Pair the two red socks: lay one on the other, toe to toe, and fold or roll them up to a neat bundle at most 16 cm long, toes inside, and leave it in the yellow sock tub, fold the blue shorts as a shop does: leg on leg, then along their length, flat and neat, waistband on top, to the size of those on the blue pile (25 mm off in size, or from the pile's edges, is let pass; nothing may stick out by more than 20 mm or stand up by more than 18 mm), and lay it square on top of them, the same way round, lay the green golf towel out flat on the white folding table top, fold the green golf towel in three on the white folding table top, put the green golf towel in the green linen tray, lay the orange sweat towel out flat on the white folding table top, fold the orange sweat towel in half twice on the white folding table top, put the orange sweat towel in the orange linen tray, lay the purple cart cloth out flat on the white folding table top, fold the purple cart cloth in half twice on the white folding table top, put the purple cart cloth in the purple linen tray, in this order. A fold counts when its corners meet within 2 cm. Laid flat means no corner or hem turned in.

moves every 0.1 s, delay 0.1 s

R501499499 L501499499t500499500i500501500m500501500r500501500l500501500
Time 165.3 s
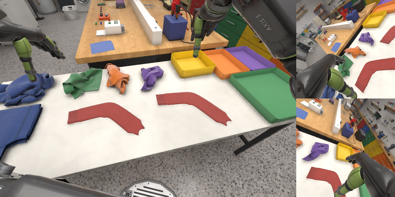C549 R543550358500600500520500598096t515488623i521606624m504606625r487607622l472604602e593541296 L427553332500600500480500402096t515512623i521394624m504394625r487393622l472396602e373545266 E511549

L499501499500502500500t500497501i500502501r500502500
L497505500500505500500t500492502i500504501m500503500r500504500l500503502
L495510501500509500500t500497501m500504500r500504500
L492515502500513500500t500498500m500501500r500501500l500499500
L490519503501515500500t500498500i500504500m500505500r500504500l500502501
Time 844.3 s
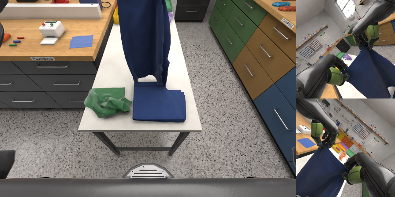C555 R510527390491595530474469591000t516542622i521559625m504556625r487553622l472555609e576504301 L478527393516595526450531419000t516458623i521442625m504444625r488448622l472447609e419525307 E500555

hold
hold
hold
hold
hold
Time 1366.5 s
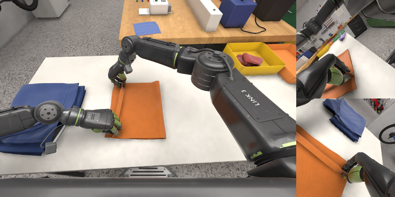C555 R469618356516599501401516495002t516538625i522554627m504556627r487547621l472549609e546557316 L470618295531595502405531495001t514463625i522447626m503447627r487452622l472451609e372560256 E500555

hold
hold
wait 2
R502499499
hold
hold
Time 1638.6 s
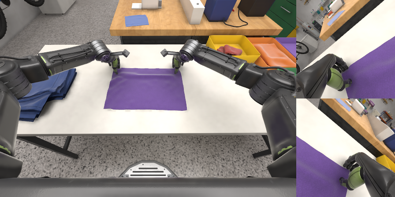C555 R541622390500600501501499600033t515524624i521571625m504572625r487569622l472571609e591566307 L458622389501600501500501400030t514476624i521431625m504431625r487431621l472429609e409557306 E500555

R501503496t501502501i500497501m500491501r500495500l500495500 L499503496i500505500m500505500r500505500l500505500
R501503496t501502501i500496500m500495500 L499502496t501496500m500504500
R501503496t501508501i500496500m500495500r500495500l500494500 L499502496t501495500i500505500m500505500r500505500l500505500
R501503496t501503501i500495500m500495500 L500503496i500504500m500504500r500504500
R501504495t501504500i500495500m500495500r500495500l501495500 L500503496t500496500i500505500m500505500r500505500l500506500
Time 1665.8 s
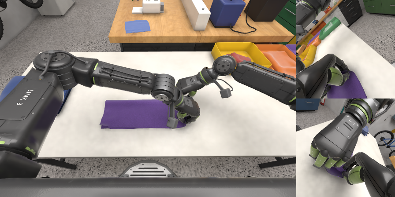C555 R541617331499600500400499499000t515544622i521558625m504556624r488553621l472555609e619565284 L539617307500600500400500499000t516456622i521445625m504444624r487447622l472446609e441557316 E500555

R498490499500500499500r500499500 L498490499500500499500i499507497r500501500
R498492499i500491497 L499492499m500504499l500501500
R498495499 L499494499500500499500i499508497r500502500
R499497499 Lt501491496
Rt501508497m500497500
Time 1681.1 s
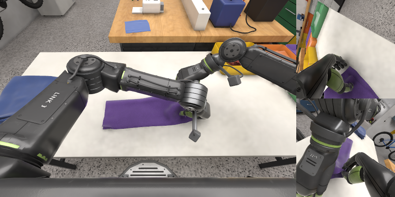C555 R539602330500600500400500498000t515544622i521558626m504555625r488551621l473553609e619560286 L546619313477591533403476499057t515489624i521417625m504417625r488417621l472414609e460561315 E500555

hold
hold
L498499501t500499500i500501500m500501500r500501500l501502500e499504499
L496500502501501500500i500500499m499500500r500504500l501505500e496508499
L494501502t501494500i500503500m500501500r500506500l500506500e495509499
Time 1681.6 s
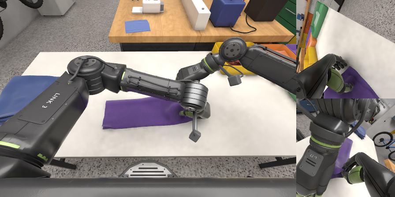C555 R539602330500600500400500498000t515544622i521558626m504555625r488551621l473553609e619560286 L546618314477591534403476499057t515489624i521417625m504417625r488417621l472414609e460562315 E500555

L493501502t500495500i500504500m500505500r500504500e494510499
L493499501i500505500r500502500l500502500e494509499
L493500500t500497500i500505500m500505500r500503500l500503500e495509498
L493499500500500501500i500501500m500501500r500504500l500504500e496505499
L494499499t501490499i500505500m500502500r500505500l500504500
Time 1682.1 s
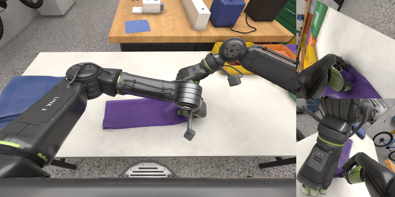C555 R539602330500600500400500498000t515544622i521558626m504555625r488551621l473553609e619560286 L543619315477591534403476499046t515484624i521423625m504422625r488422621l472421609e456567314 E500555

L496500498500500501500t501483497i500508499m500504499r500504500l500504500
L497499499t501482496i500510499m500505499r500503500
Lt499505501i500499500m500501500r500498500l500499500
hold
hold
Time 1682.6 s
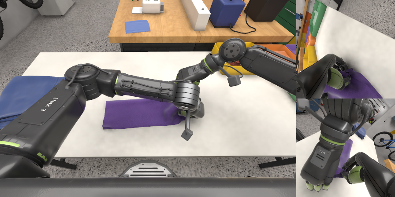C555 R539603330500600500400500498000t515544622i521558626m504555625r488551621l473553609e619560286 L541619315476591534403474499023t516467622i521431624m504427624r488428621l472426609e455567314 E500555

hold
hold
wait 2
R499498499500500501500 L499498499500500501500t500503500i500498500m500498500r500498500l500498500
R499497499500500502500 L500498499500500502500t501506500i500494500m500495500r500495500l500494500
R500496500500500502500 L500497500500500503500
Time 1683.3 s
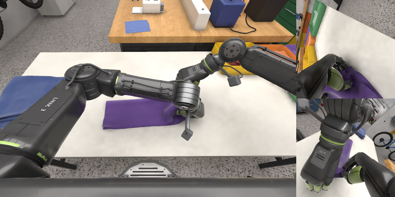C555 R539602330500600500400500498000t515544622i521558626m504555625r488551621l473553609e619560286 L541619315475591534404474499040t514480624i521426625m504425625r488425622l472423609e456567314 E500555

R500495500500500503500 L500497500500500504500t500505500i500495500m500495500r500495500l500495500
R499494499500500504500 L501496500500500504500t500506500i500495500m500495500r500495500l500495500
R499494499500500504500 L501496500500500504500i500495500m500495500r500495500l500495500
R500494499500500504500 L500496499500500504500t500507500i500493500m500493500r500493500l500494500
R500494500500500504500 L500497499500500505500i500496500m500495500r500495500
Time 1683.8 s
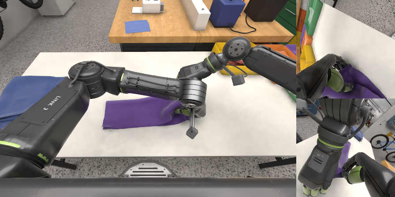C555 R538600330493600500400493498000t515544622i521558626m504555625r488551621l473553609e620560284 L542618315469589534406467499057t515489624i521417625m504417625r488417622l472414609e460564314 E500555

R500495500500500504500 L500497500500500505500t500507500i500494500m500494500r500494500l501495499
R499496499500500503500 L500497500500500504500m500496500r500496500
R499496499500501502500 L500497500t500504500i500496500m500496500r500496500l500497499
R499497499500500502500 L500498499500499501500l500498499
R499498499
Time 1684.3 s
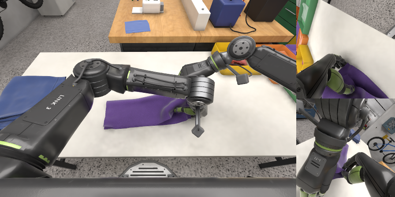C555 R538598331487599500401487499000t515544622i521558626m504555625r488551621l473553609e621561282 L542617316462586534408460499072t515497625i521410625m504409625r488409622l473408608e464562314 E500555

L499499499t500501500
hold
hold
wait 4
L501497497499500499500t500497500i500503500m500501500r500507500l499503501
L504496495499500497500t500492500i500505500m500502500
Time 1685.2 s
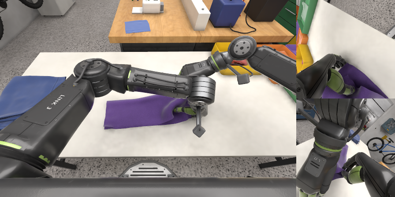C555 R539598331486599500401486499000t515544622i521558626m504555625r488551621l473553609e621561282 L542617316461586533409460499075t515498624i521409625m504408625r488408622l473409609e464562314 E500555

R499500499501501499500 L506495493498499496500t501485500i500509500m500505500
R500502499 L506494492497499495500t501480499i500511500m500507500r500504500l500501499
R500503498500500498500 L505493491496499493500t501482499i500511500m500508500r500505500l500503499
R500505499500500498500 L503493491495498492500t500487498i500510499m500509499r500508500l500506499
R500506499500500498500 L501493491495498492500t499511500i500496500m500502500r500501500l499499499
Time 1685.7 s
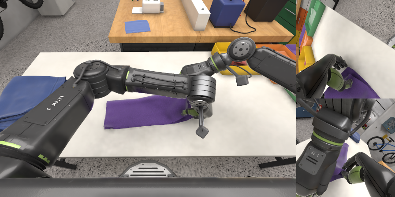C555 R539599331488599500401488499000t515544622i521558626m504555625r488551621l473553609e621561282 L545614312470591528405469499042t516476624i521423625m504416625r488418622l473417611e463564314 E500555

R499497499500500500500 L498501502502501502500t499514501r500498500l499496499
L498503505
hold
hold
hold
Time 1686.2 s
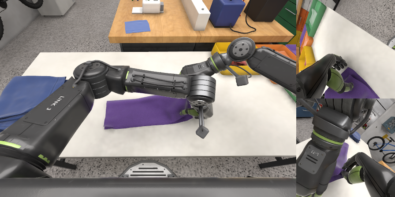C555 R539599331488599500401488499000t515544622i521558626m504555625r488551621l473553609e621561282 L545614312469591528405468499056t515488625i521417625m504417625r488417622l472415609e463564314 E500555

hold
hold
hold
L499500499500498499500t500496500i500504500m500503500r500504500l500503500
L500501500501496498500i500502500m500501500l500504500
L500501501503494498500t501490499i500505500m500502500r500503500
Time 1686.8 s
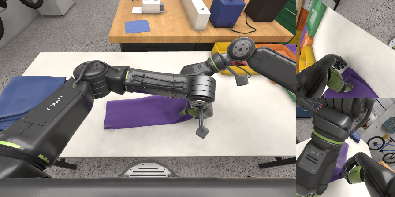C555 R539599331488599500401488499000t515544622i521558626m504555625r488551621l473553609e621561282 L545614312470591528405469498055t515488625i521418625m504418625r488418622l472415609e463564314 E500555

R499499500 L500501502504493497500t500499500i500501500m500502500
L500502502504492497500t500502500
R498499500 L500503502504492497500t500506500i500497500m500499500r500498500l500498500
R498499500 L501503502505492497500t500505500i500497500m500497500r500497500l500497500
L501503502505491497500t500505500i500496500m500495500r500495500l501496500
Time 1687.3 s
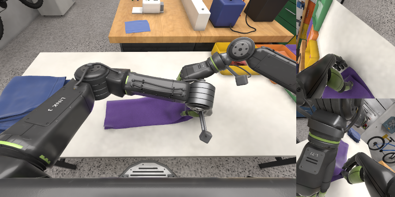C555 R539599331488599500401488499000t515544622i521558626m504555625r488551621l473553609e621561282 L546616313470591530405474484050t515485624i521421625m504421625r488420622l472418609e463566313 E500555

R499498500 L501503502505491497500i500497500m500497500l500496500
R499498501 L501503502505491497500t500504500i500496500m500496500r500496500l501499500e506508496
L501502502505491498500m500498500l500498500e507510495
R499499500 L501502502505491498500t500503500i500497500m500497500r500497500e507513494
R499500500 L501502502505492498500l500499500e507514494
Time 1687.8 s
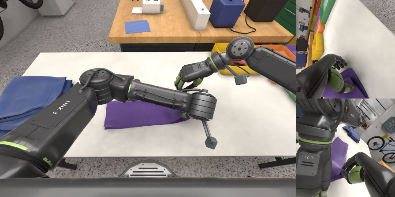C555 R539600332488599500401488499000t515544622i521558626m504555625r488551621l473553609e621561283 L547618315469589533408481465061t515491624i521415625m504415625r488414622l473414609e466570312 E500555

R499499500 L501501501505494499500t500502500l500499500e506512495
L500501500503496499500i500499500l500499500
L500501500502497500500
L499500500501498500500l500499500
Ll500499500
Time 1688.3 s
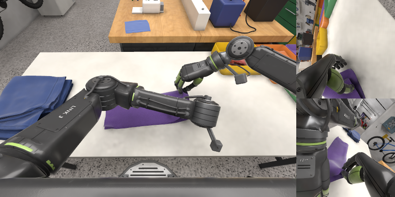C555 R539599332488599500401488499000t515544622i521558626m504555625r488551621l473553609e621561283 L548619316467588535412486454065t515493624i521413625m504413625r488413622l472411609e468574310 E500555

hold
hold
L498498500
L496498500
L493498500
L492499500501500501500
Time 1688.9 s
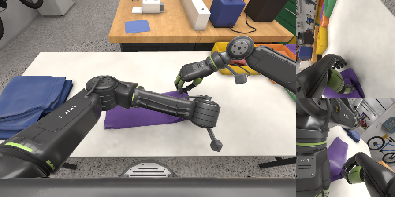C555 R539599332488599500401488499000t515544622i521558626m504555625r488551621l473553609e620561283 L547619316467588535412486454066t515494624i521413625m504413625r488413622l472410609e468574310 E500555

L491499501
L491498500500500501500
L491498499
L490499499499500501500
L490499500499501501500
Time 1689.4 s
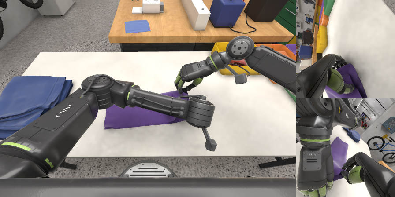C555 R539599332488599500401488499000t515544622i521558626m504555625r488551621l473553609e621561283 L543619317466587536413485454066t515494624i521413625m504413625r488413622l472410609e464574311 E500555

L491498500
L492499499
L493499499500501501500
L494499499
L496499499
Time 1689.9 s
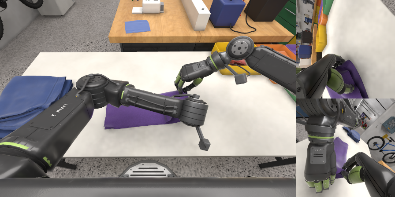C555 R539599332488599500401488499000t515544622i521558626m504555625r488551621l473553609e621561283 L538619317465587535412483455066t515494624i521413625m504413625r488413622l472410609e460574311 E500555

hold
hold
L499499499
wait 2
R499501499 L498499499499501500500
R500502499 L498499498498502499500
R500504499 L497499497496504499500
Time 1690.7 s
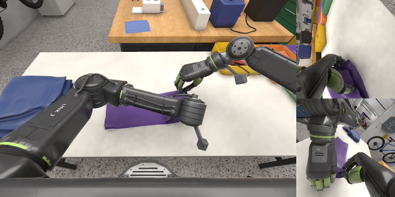C555 R539599332488599500401488499000t515544622i521558626m504555625r488551621l473553609e621561283 L537619317465587535412482456066t515494624i521413625m504413625r488413622l472410609e459574312 E500555

R501506499500499501500 L497499496495505499500i500501500
R501507499 L496499496495504499500
R500507499 L497499495495505499500t500499500r500504500l500504500
R500507499 L497499495494505499500m500501500r500501500l501500500
R500507499 L497498496494505499500i500501500r500504500l500503500
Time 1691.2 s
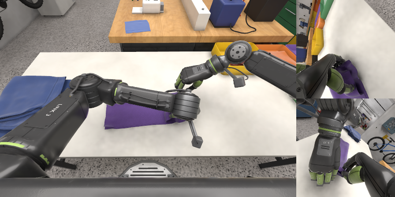C555 R539603332487599500401487498000t515544622i521558626m504555625r488551621l473553609e621563282 L536619315469590530408480465065t515493624i521414625m504413625r488413622l472412609e455575312 E500555

R500506499 L497498496494505499500r500499500l500498500
R500506498 L498499496494505499500t500499500i500501500r500503500l500503500
R499506498 L498500496494505499500r500498500l500499500
R499505498 L498499496494505499500t500499500i500501500r500502500l500503500
R500505499 L497499496493505499500r500498500l500498500
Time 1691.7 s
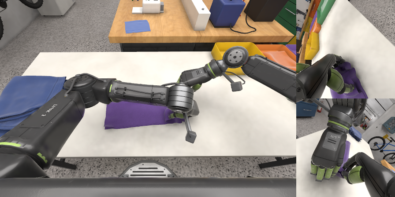C555 R540607332487599500401487498000t515544622i521558626m504555625r488551621l473553609e621565281 L536619313474594522405479477063t515492624i521414625m504414625r488416622l473414610e451575312 E500555

R500506499 L498499496493505499500t500499500i500501500r500503500l500503500
R500506499 L498499496494505500500m500501500r500499500l500498499
R500506499 L498499496494505499500i500501500m501500500r500502500l500502499
R500507499 L499499497494504499500i500500501m500501500r500498500l500498499
R499508498 L499499497494504499500t500499500i500501500r500503500l500503500
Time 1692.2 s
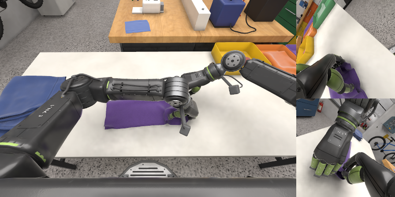C555 R540611332487599500401487498000t515544622i521558626m504555625r488551621l473553609e621566281 L535619311476596513403478489062t515492624i521415625m504414625r488416622l472414609e448576312 E500555

R499507498 L499499497495504499500i499500500r500499500l500499500
R499506499 L498499498495504500500i500500499m500501500
R499504499 L498499499496503500500i500499500
R499502499 L499499499498502500500
hold
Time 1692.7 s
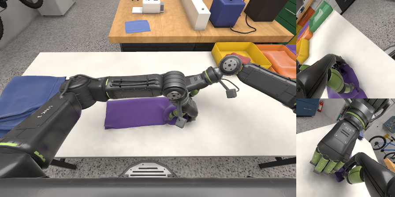C555 R540615331487599500401487498000t515544622i521558626m504555625r488551621l473553609e621568280 L535619310478597505402478498061t515491624i521416625m504415625r487416622l472413609e447577311 E500555

R499499499
hold
hold
L500499500500501499500t500499500i500502500m500502500r500501500l500501500
L500500501500503499500t500495500m500501500r500505500l500505500
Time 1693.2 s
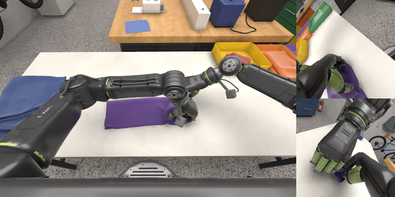C555 R540616331487599500401487498000t515544622i521558626m504555625r488551621l473553609e621568280 L535619310478597505402478499061t515491624i521415625m504415625r487415622l472413609e448577311 E500555

L501500501500504498500t500488499i500506500m500503500
L501501501500505497500t501481498i500509499m500505499r500505500l500505500
L501501502500505496500t501481497i500511499m500507499r500504500l500504500
L500501502500505495500t500505500i500501500m500503500r500501500l500501500
L500501500500504495500t499511502l500499500
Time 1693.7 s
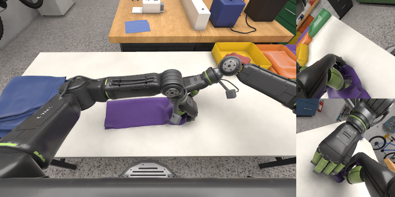C555 R540616331487599500401487498000t515544622i521558626m504555625r488551621l473553609e621568280 L536620311484598506402483507033t516472622i521426625m504422624r488422622l472420609e446578311 E500555

L499501500499503495500l500499500
L498501500499503494500e491503498
L498501500499502494500t500501500
L498500500498501494500
L499500499498501494500
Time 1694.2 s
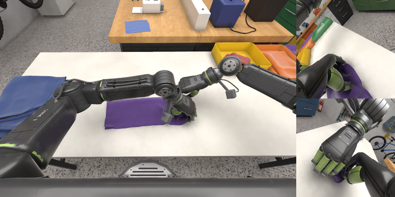C555 R540616331487599500401487498000t515544622i521558626m504555625r488551621l473553609e621568280 L536621311494600505401493513048t515484625i521422625m504422625r488421622l472420609e442581310 E500555

L499500500499501496500
L499500499499501497500
hold
L499499499
hold
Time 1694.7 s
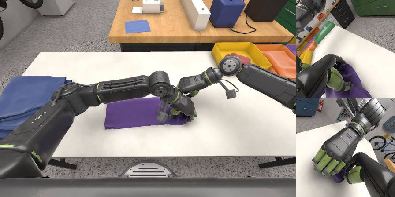C555 R540616331487599500401487498000t515544622i521558626m504555625r488551621l473553609e621568280 L537621311500600503401500515048t515485624i521422625m504422625r488421622l472420609e439583308 E500555

hold
hold
L499500499
hold
L499501499
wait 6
L499500499500499500500t501496500i500501500r500506500l500505500
L500500499500498500500t501492499i500504500m500502500
L501500499500498500500t501486498i500507499m500503500
L501500498501497499500t501481496i500510498m500505499l500503500
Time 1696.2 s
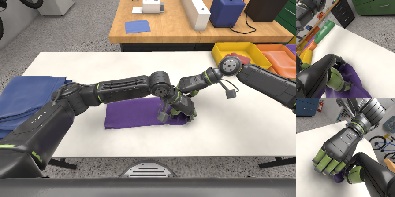C555 R540616331487599500401487498000t515544622i521558626m504555625r488551621l473553609e621568280 L537622312499600503401499513045t515483624i521423625m504422625r488425622l472423609e439583308 E500555

L501500498501496499500t501483496i500509498m500506499r500503500l500503500
L502500498500496500500t501488497i500508499m500506499r500504500l500505500
L502499498500496500500t501493499i500506500m500506500r500505500l500505500
L501500498500496500500r500504500l500504500
L501500498500496499500t500496500i500504500m500504500r500505500l500504500
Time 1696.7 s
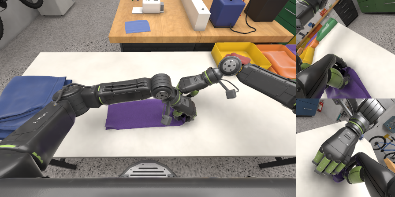C555 R540616331487599500401487498000t515544622i521558626m504555625r488551621l473553609e621568280 L538622311499600504400499506014t517462620i521436623m504430624r488431622l472429609e440584308 E500555

L501500498500495499500t500498500m500504500r500505500l500505500
L501500498500495500500
L501501498500496500500t500500501m500503500r500504500l500504500
L501501498500496500500t500501501
L501500498500496500500t500502501i500500501r500503500l500502500
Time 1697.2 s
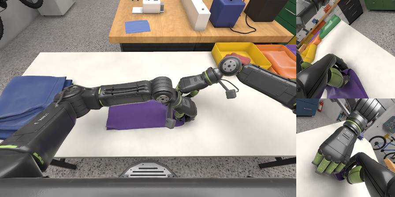C555 R540616331487599500401487498000t515544622i521558626m504555625r488551621l473553609e621568280 L539622310500600503400500498008t516461621i521439623m504435624r488437622l472435609e440585307 E500555

Lt500502501l500502500
L500500498500498500500t500503502i500499501m500500501
Lt500504502r500501500
Lr500502500l501502500
L499501499t501504501m500501500
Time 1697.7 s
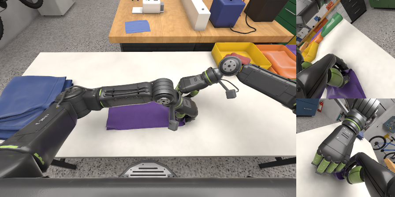C555 R540616331487599500401487498000t515544622i521558626m504555625r488551621l473553609e621568280 L540622310500600503400500493010t514462623i521439625m504436625r488440622l472438609e441586307 E500555

Lr500502500
Lt501504501l500501500
Lt501502501i500501500m500501500
Lt501497500i500503500m500502500
Lt502493498i500505499m500503499
Lr500501500l500501500
L499500499t502491497i500506498m500504499
L499500499t502489496i500507498m500504499
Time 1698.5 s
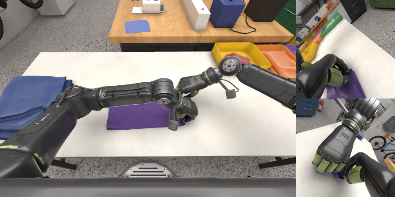C555 R540616331487599500401487498000t515544622i521558626m504555625r488551621l473553609e621568280 L540622310499600503400500493005t515460622i521442624m504439624r488443622l473441609e441586307 E500555

Lt502489496r500501500l500501500
Lt502489496m500503499
Lm500503499r500502500l500501500
Lt502489496i499507498l500501500
L499501500m500504499
Ll500501500
Lt502488496
Li500508497r500501500l500501500
hold
L499499499m500504498r500502499l500501500
L499498499
L499497499500501500500t502488495
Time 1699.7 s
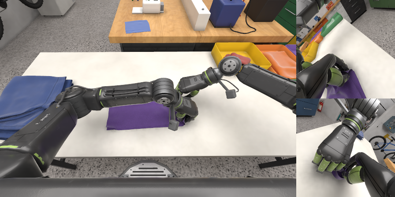C555 R540616332487599500401487498000t515544622i521558626m504555625r488551621l473553609e621568280 L540622310499600503400500493002t515459622i521442625m504441625r487445622l472444609e441585307 E500555

L498494499r500501500
L498491499499501500500
Ri499489497 L498489499499502500500
L499489499499502500500
Rt501511496i499489496m500497499 L499490499499501499500
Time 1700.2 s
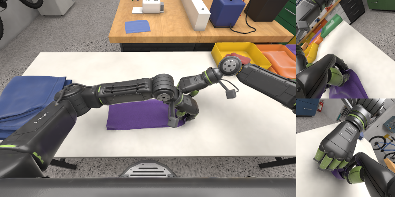C555 R540616331487599500401487498000t515544622i521557626m504554625r488551621l473553609e621568280 L539618310499600502400499496001t515458622i521443625m504442624r487446622l472444609e441584308 E500555

Rr500499500l500499500 L499492499499501499500
Rm500497499 L499494499499501500500
L499496499
hold
hold
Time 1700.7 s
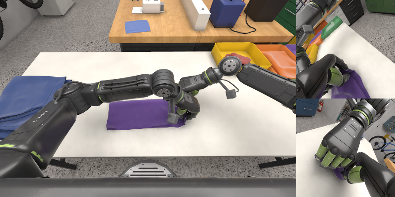C555 R540616331487599500401487498000t515544622i521557626m504554625r488550621l473552609e621568280 L539615310500600500400500497001t515458622i521443625m504442624r487446622l472444609e441582309 E500555

R497495499500500499500 L498495499
R495490499499499498500 L496491499
R493486499499498497500 L494487499500499500500
R491484499500498497500 L492485498500498499500
R489482498500499497500 L489483498
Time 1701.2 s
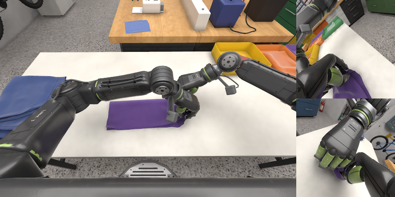C555 R538611331490599499401490497000t515544622i521557626m504554625r488550621l473552609e620567282 L538611309500600500400500496001t515458622i521443625m504442624r487446622l472444609e440581309 E500555

R487481498500499497500 L487483499
R484481499500499496500 L485483498500500498500
R482482499501500496500 L484483498
R481485499501500497500 L482484498500500498500
R481486499500500497500 L482486499500500497500
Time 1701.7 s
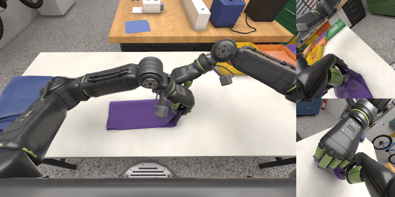C555 R531602331496600500400496495000t515544622i521557626m504554625r488550621l473552609e615563289 L530602309503600500400503495001t515458622i521443625m504442624r487446622l472444609e434578310 E500555

R481488498 L481488499500500497500
R480489498500500498500 L481490498500500498500
R479491498500500497500 L481491498500500498500
R479492499e485492515 L480492498500500497500
R478493499500500498500 L479492498
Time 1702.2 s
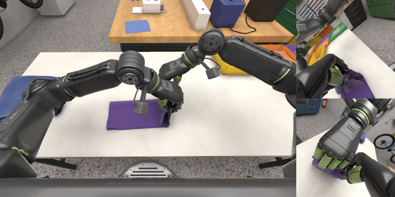C555 R521597331501600499400501495000t515544622i521557626m504554625r488550621l473552609e608561297 L521597308508600501400508495001t515458622i521443625m504442624r487446622l472444609e423576308 E500555

R478493499 L479493498500501498500
R480494498501500499500 L481494499500500498500
R483497498501500499500 L484497498500500498500
R488498498 L488498498
R492498499 L492498498
